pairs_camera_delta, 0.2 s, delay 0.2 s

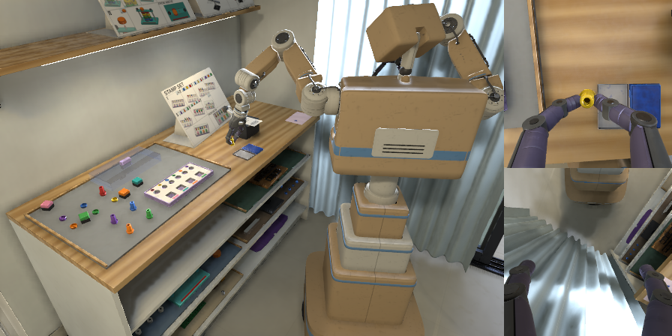R 594 -369 1529, 2 85 53, -99 -4 10, 126, tips 0 -74 146, 0 74 147. L -87 -122 1555, -25 70 67, 59 -44 68, 11, tips 0 13 145, 0 -14 146. Base. Camera 1600, -2 -84 -54

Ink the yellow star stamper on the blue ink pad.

R: position x=+0 y=+0 z=+0 | L: position x=+0 y=+0 z=+0 rotation rx=+0.0 ry=+0.0 rz=+0.0 grip=-11 thumb thumb_x=+0 thumb_y=-13 thumb_z=-7 index index_x=+0 index_y=+22 index_z=-11 | base forward=+50 left=-58 turn_left=-1.5
